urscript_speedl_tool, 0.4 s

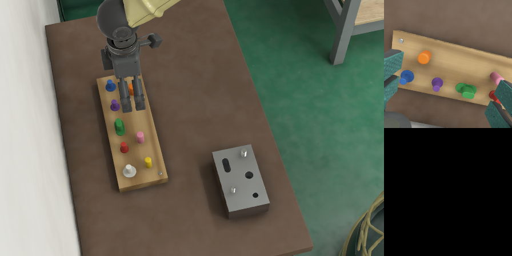R -160 1176 851, 0 100 0, 19 0 -98, 112. Camera 2097, -1 85 53, 100 2 0

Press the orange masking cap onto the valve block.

speedl(in_tool([0.002, -0.020, 0.013, 0.00, 0.00, -0.02]), a=5)
rq_move(62)
